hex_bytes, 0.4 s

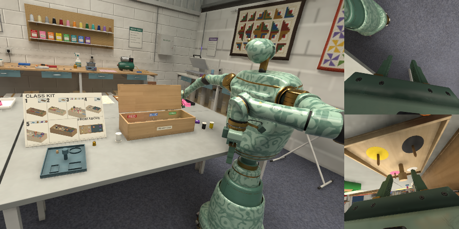R 16 503 1632, -60 71 -37, 53 0 -85, 50. L 262 357 642, 0 100 0, -37 0 -93, 49. Base. Camera 1368, 3 31 95, 99 -10 0

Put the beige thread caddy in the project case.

75B80A8698008008008C38008008008008008008D5800800800
